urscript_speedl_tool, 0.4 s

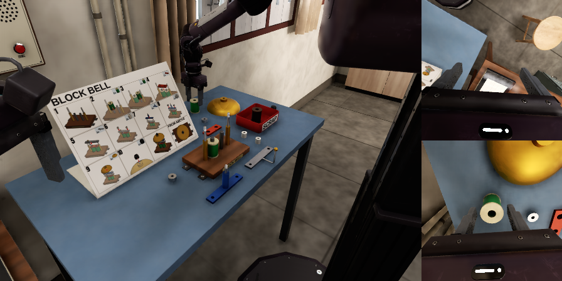R -71 508 1077, 0 100 0, 76 0 -65, 58. L -219 224 206, 0 100 0, -29 0 -96, 110. Base. Camera 1382, 0 56 83, 100 0 0

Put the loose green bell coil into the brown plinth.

speedl(in_tool([0.001, 0.000, 0.004, -0.01, 0.00, 0.00]), a=5) # right
rq_move(184) # right
speedl(in_tool([-0.001, 0.001, 0.001, 0.00, 0.00, 0.00]), a=5) # left
rq_move(0) # left
set_base([0.000, 0.000, 0.000])
